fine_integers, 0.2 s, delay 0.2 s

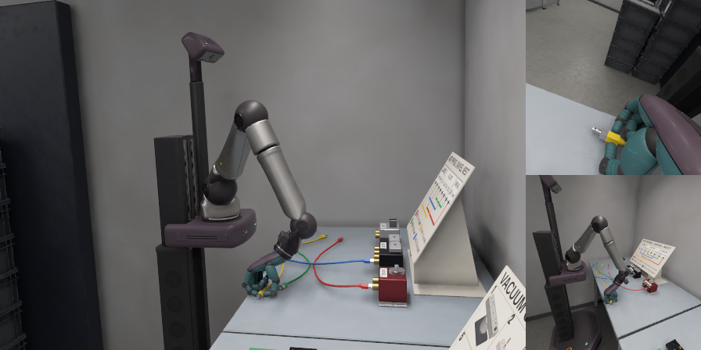R 267 -319 -5, -3 -30 -95, -100 8 0, 7, tips 18 29 106, 18 58 107, 7 43 74, -10 41 66, -21 39 60. Base. Camera 602 -1560 510, -24 96 -13, 97 23 -5
26742,-31945,-467,19594,-21316,3038,684,1780,2853,10555,1841,5763,10746,652,4312,7408,-967,4063,6631,-2102,3876,5971,0,0,0

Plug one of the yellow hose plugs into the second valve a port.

26835,-31900,-638,19605,-21316,3026,0,1991,5036,9558,2247,3955,9516,653,4312,7108,-967,4063,6331,-2003,3875,5656,11,3,2
